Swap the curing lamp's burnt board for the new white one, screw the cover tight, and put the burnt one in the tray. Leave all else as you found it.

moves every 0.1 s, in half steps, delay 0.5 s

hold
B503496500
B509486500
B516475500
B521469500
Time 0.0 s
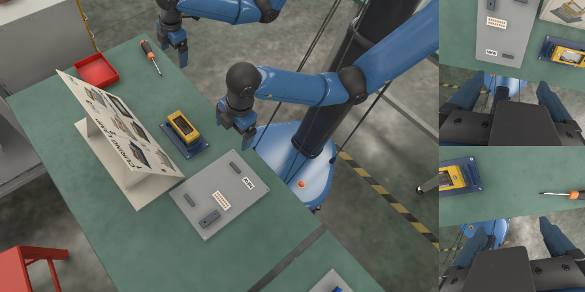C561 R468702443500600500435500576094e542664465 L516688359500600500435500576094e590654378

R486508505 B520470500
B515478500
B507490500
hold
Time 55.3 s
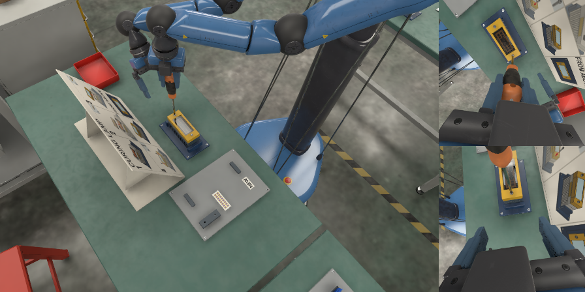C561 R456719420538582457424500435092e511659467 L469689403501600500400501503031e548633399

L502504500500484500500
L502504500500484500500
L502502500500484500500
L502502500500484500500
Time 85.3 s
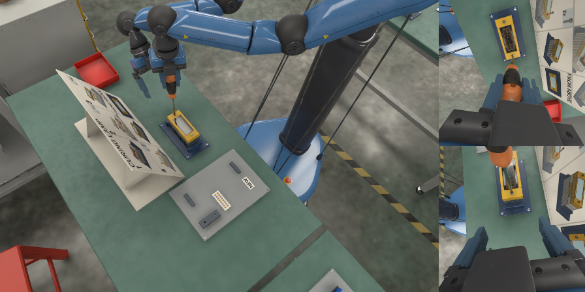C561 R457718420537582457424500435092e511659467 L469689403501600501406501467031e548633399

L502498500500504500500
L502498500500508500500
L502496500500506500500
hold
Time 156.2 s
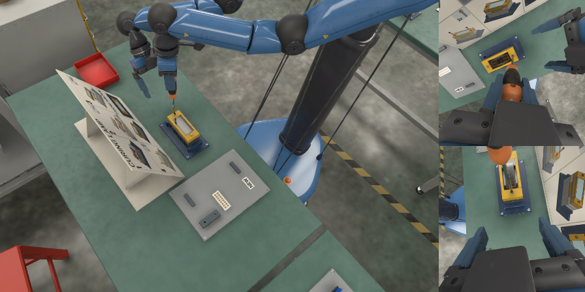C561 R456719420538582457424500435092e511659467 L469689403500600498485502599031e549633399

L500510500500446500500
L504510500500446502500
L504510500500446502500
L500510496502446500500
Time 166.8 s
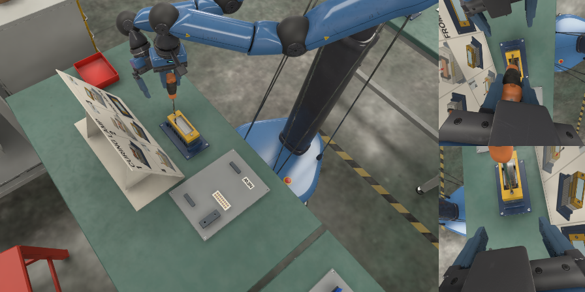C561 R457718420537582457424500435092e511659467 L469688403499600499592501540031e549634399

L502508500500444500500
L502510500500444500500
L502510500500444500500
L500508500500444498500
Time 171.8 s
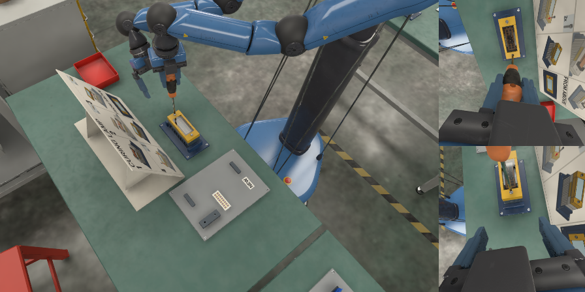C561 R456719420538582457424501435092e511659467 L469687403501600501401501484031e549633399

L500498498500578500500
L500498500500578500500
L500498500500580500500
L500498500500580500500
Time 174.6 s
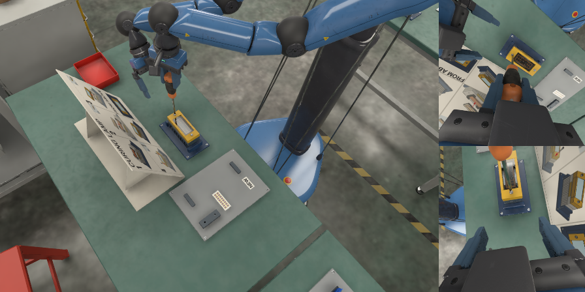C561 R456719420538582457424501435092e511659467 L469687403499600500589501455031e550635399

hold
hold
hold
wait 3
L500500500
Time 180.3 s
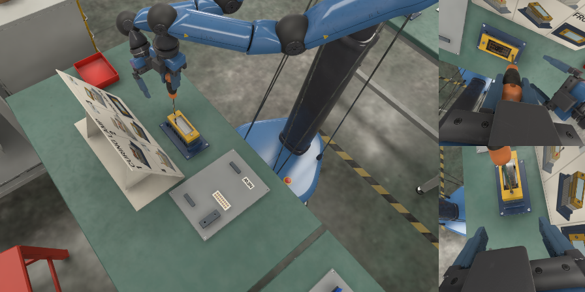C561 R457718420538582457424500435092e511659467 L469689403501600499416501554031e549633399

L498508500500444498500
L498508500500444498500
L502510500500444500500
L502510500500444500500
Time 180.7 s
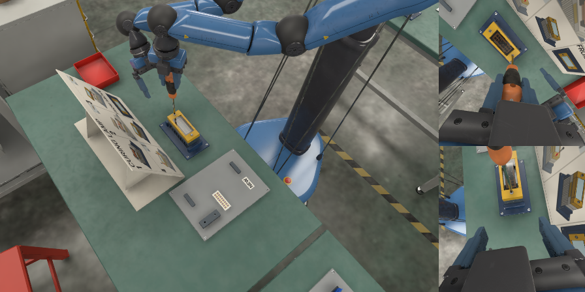C561 R456719420538582457424500435092e511659467 L469689403500600500401500514031e549634399

L502510500500444500500
L502504500500458500500
L502498500500484500500
L502496500500502500500
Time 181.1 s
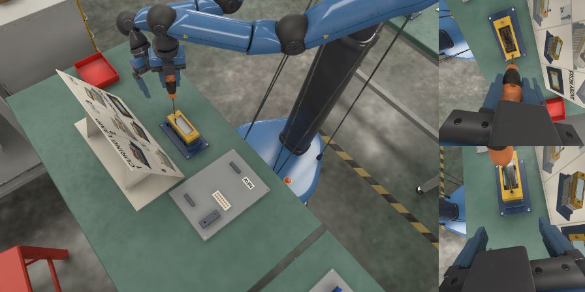C561 R456719420538582457424500435092e511659467 L469689403501600501404501472031e549633399

L502496500500510500500
hold
L502496500
L502494500
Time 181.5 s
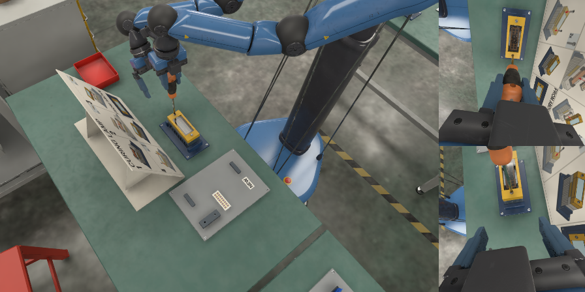C561 R456719420538582457424500435092e511659467 L469689403500600501419500441031e549634399

L500494500
L500496500
hold
L500498500500502500500
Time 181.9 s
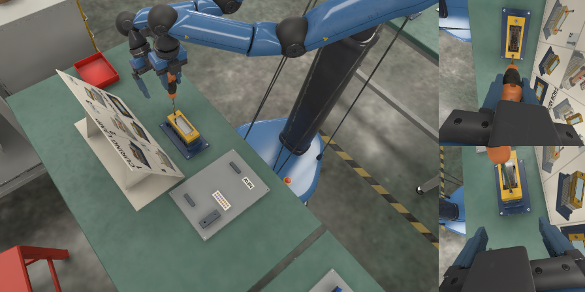C561 R456719420538582457424501435092e511659467 L470688403500600501416501445031e549634399

hold
L500498500500500500500
hold
hold
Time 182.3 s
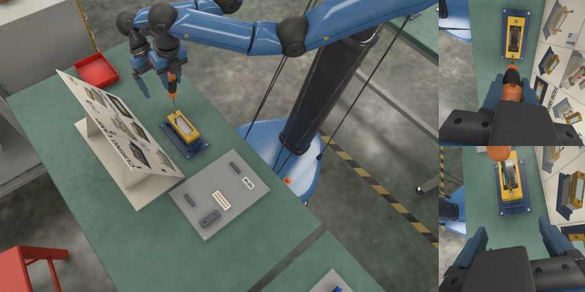C561 R456719420538582457424501435092e511659467 L470687403500600501416501445031e549634399

hold
hold
hold
L500498500500518500500
L500498500500550500500
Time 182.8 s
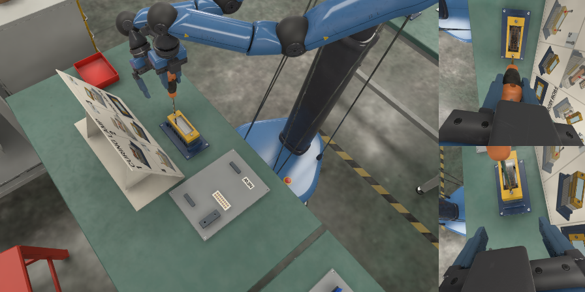C561 R456719420538582457424501435092e511659467 L469687403500600501416501446031e549634399

L500500500500572500500
L502500502498580500500
L502498502498580500500
L502498500500578500500
L502498500500578500500
L502500500500578500500
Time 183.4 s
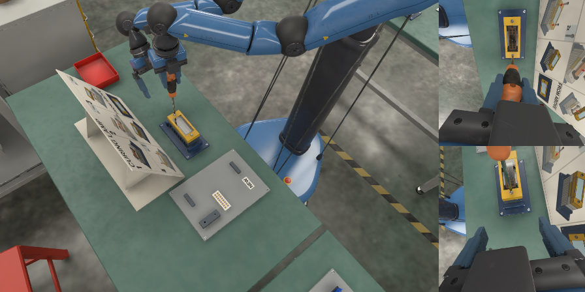C561 R456719420538582457424501435092e511659467 L469687403501600501405501468031e549634399

L502500500500578500500
L502500498500580500500
L500498498500580500500
L500498500500578500500
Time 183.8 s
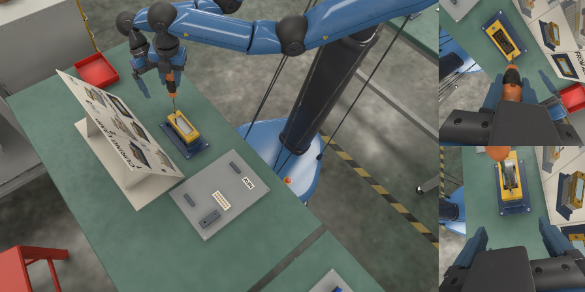C561 R456719420538582457424501435092e511659467 L469687403501600500404501529031e549634399

L502498504498578500500
L502500504498580500500
L500500498500580500500
L500500498500578500500
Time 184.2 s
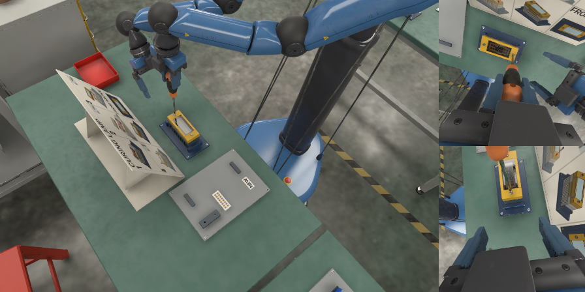C561 R456719420538582457424501435092e511659467 L470687403500600500438500578031e549634399

L500498498500578500500
L502498502498580500500
L500498502498580500500
L500500500500578500500
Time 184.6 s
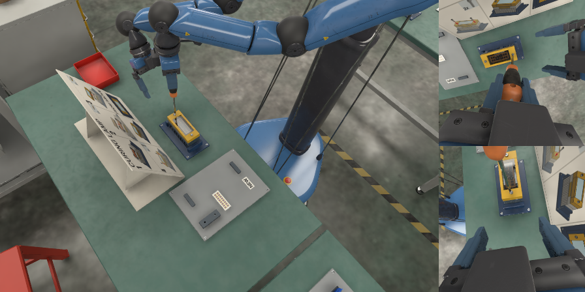C561 R456719420538582457424501435092e511659467 L470687403500600499494501600031e550635399

L500498500500578500500
L500498498500578500500
L500498498500578500500
L500498498500580500500
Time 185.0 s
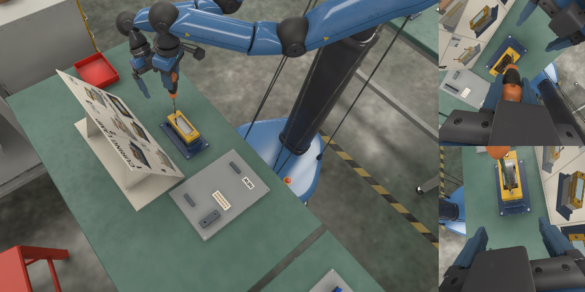C561 R456719420538582457424501435092e511659467 L470687403499600499552502585031e550635399

L500498504498580500500
L500498504498578500500
L500500500500578500500
L500500500500580500500
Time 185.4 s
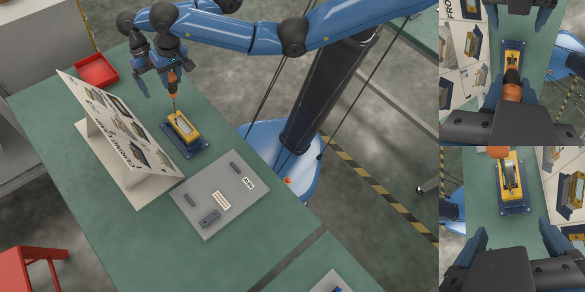C561 R456719420538582457424501435092e511659467 L469687403499600499591501541031e550635399

L500498500500562500500
L500498500500528500500
hold
hold
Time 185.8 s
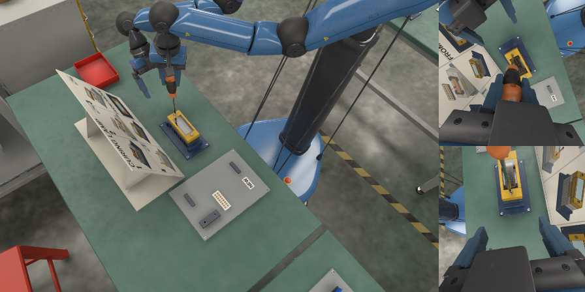C561 R456719420538582457424501435092e511659467 L469687403499600499598501481031e550635399

L502500500500500500500
hold
hold
L500498500
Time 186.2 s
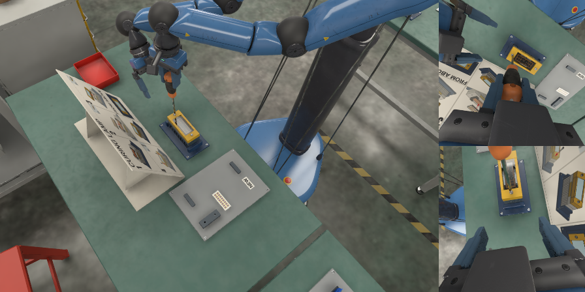C561 R456719420538582457424501435092e511659467 L469687403499600500586501448031e550635399

hold
hold
hold
L500498500
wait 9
L498498500
hold
hold
hold
hold
hold
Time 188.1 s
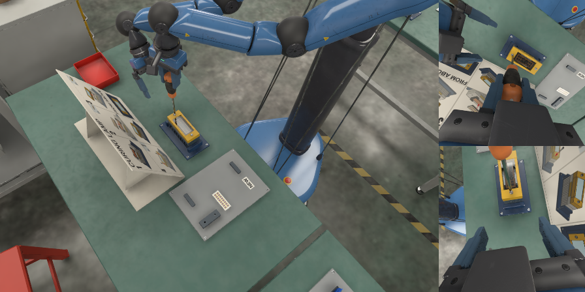C561 R456719420538582457424501435092e511659467 L469687403499600500586501448031e549634399

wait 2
L500502502
L500504502
L502504500
L502504500
L500504500
L500504500
hold
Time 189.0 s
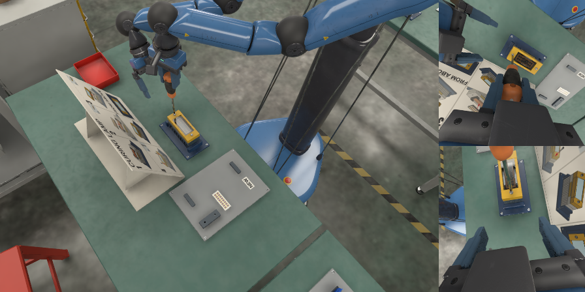C561 R456719420538582457424501435092e511659467 L469688403499600500586501448031e549634399

L500506500
hold
hold
L500504500
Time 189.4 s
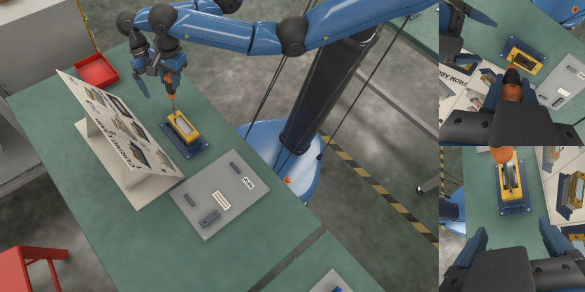C561 R456719420538582457424500435092e511659467 L469688403499600500586501448031e549634399

hold
L500506500
hold
L502508500
hold
L500508500500488500500
L500510500500466500500
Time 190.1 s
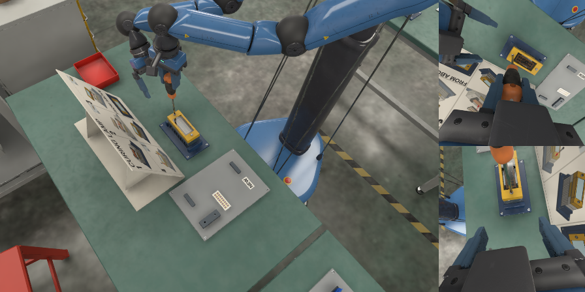C561 R456719420538582457424500435092e511659467 L469688403499600500586501448031e549634399

L500510500500450500500
L500508500500444500500
L500508498502444500500
L500510498502444500500
L500510500500444500500
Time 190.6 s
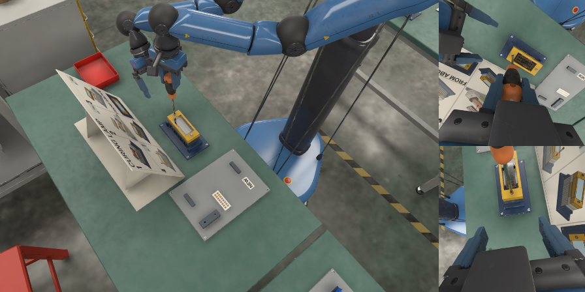C561 R456719420538582457424500435092e511659467 L469688403499600500589501455031e549634399

L500508500500444500500
L500508500500444500500
L502510500500442500500
L502510500500442500500
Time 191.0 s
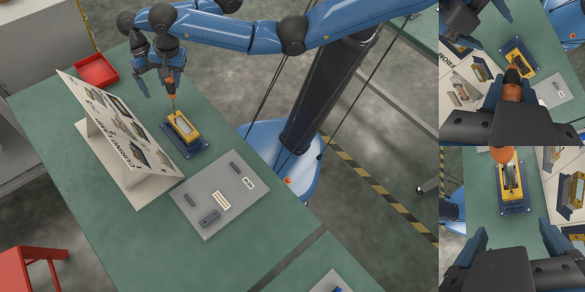C561 R456719420538582457424500435092e511659467 L469688403499600500600501494031e549634399

L502508500500444500500
L502510500500444500500
L500510500500444500500
L502508498502444500500
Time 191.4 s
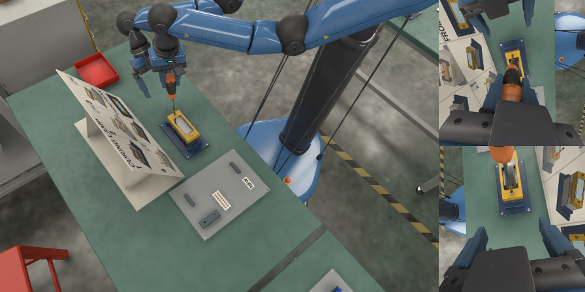C561 R456719420538582457424500435092e511659467 L469688403499600499593501536031e549634399

L500508498502444500500
L500508500500444500500
L502508500500444500500
L500508500500444500500
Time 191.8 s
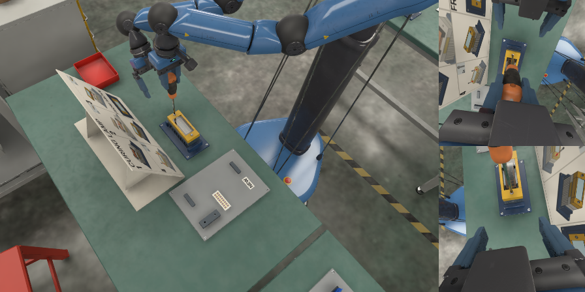C561 R456719420538582457424500435092e511659467 L469689403499600499570502572031e549634399

L500510500500444500500
L500510500500444500500
L500508498502444500500
L500508498502444500500
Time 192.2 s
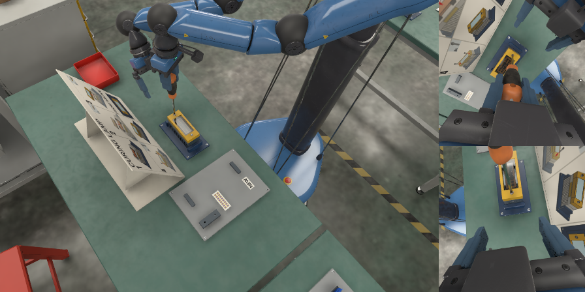C561 R456719420538582457424500435092e511659467 L469689403500600499534501594031e549634399

L500510500500442500500
L504510500500444502500
L504510500500444502500
L500508500500444500500
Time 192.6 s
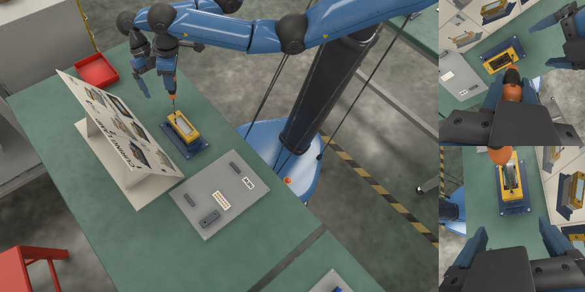C561 R457719420537582457424500435092e511659467 L469689403500600499492501600031e548633399

L502508500500444500500
L500510500500444500500
L502510498502444500500
L502508498502444500500
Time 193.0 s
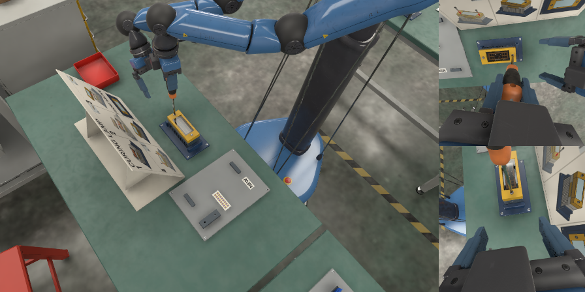C561 R456719420538582457424500435092e511659467 L469689403500600499452501588031e549634399

L500508500500442500500
L502510500500442500500
L500510500500444500500
L500510500500444500500
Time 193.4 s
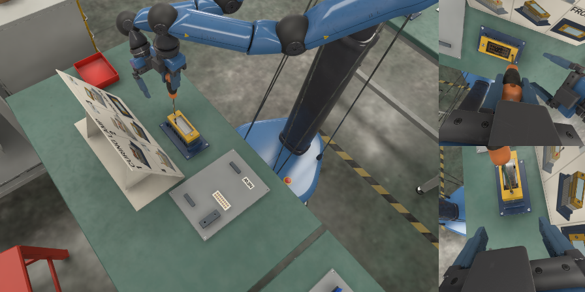C561 R456719420538582457424500435092e511659467 L469689403501600499420501560031e549633399

L500508500500444500500
L500508500500444500500
L500510500500444500500
L500510500500444500500
